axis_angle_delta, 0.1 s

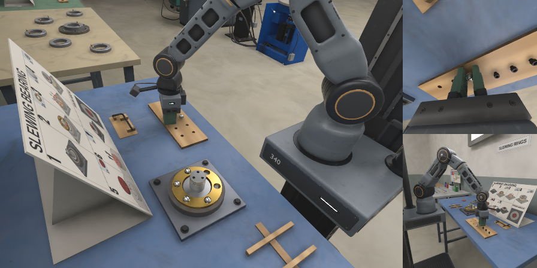R 356 -345 21, 0 0 -100, -35 -94 0, 15. Base. Camera 652 214 482, -47 -61 -63, -83 55 8

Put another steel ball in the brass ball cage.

position: 0.0 0.4 1.7; rotation: -0.73 -0.02 -0.69 0.1; gripper: 1.0
base: 0.0 0.0 0.0
